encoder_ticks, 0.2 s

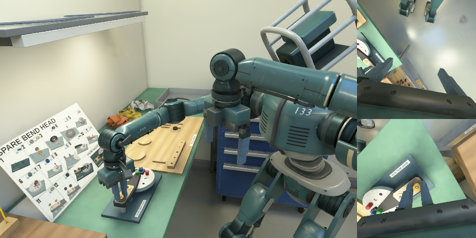R joints 84 21 -77 48 -102 94 -83, 625 -213 86, 1 1 -100, 95 32 1, 18. L joints 128 20 -97 88 -55 97 -112, 414 47 327, 0 0 -100, 0 100 0, 110. Torso joints 331. Base. Camera 779 442 662, -46 -78 -43, -85 53 -4
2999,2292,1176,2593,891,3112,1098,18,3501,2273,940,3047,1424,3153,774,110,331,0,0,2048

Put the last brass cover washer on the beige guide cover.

2994,2291,1174,2591,890,3106,1098,0,3501,2273,940,3047,1424,3153,774,110,331,0,0,2048
